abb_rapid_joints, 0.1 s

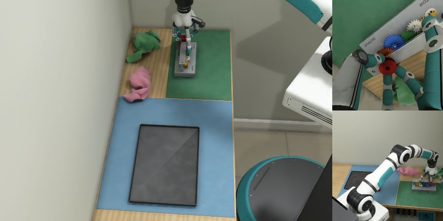R joints 3 64 64 0 52 -36, 739 -39 101, 0 0 -100, 84 54 0, 26, tips 0 -22 146, 89 -29 145, 12 17 146, -12 16 147, -89 -29 146. Torso joints 808. Camera -72 1106 1307, 40 -49 -78, -80 -60 -3
MoveAbsJ [3.4,64.2,63.7,0.0,51.9,-36.0], vmax, fine, tool0;
g_MoveTo 25.8;
Set_thumb [0.0,-21.9,146.5];
Set_index [89.0,-29.0,145.5];
Set_middle [12.5,16.9,146.2];
Set_ring [-11.6,16.1,147.1];
Set_little [-88.7,-29.0,145.5];
Set_torso [808.1];

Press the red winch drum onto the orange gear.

MoveAbsJ [3.4,64.4,63.6,0.0,51.9,-36.0], vmax, fine, tool0;
g_MoveTo 11.1;
Set_thumb [0.0,-13.9,142.6];
Set_index [88.9,-29.0,145.6];
Set_middle [8.9,12.2,143.6];
Set_ring [-7.3,9.6,143.5];
Set_little [-88.5,-29.0,145.6];
